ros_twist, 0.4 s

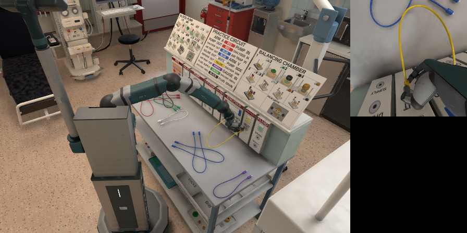R 121 -765 982, -27 -87 -40, 48 24 -85, 3, tips 17 32 108, 18 56 110, 6 45 62. Base. Camera -916 -303 1978, 77 -3 -64, -4 -100 0

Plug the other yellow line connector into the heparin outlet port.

twist: {linear: {x: 0.008, y: -0.018, z: 0.006}, angular: {x: 0.00, y: 0.00, z: 0.00}}
gripper: {position: 0.000}
thumb: {thumb_x: 0.000, thumb_y: 0.000, thumb_z: 0.000}
index: {index_x: 0.000, index_y: 0.000, index_z: 0.000}
middle: {middle_x: 0.000, middle_y: 0.000, middle_z: 0.000}
cmd_vel: {linear: {x: 0.000, y: 0.000}, angular: {z: 0.000}}
